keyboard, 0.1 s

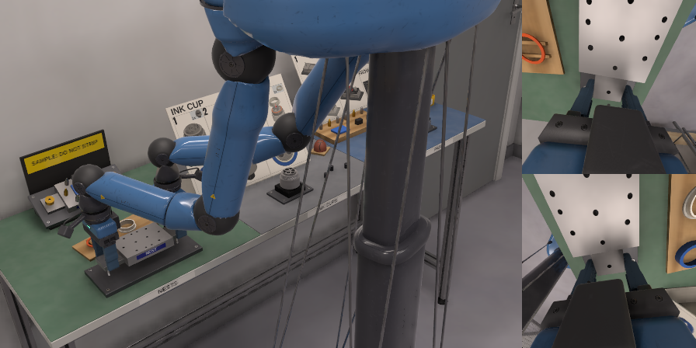R -272 906 1316, 1 100 0, -63 1 78, 52. L -425 905 1193, 0 100 0, 63 0 -78, 52. Base. Camera 968, -2 50 87, 100 5 0

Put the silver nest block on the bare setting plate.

R> f1 x10 L> f2 x10
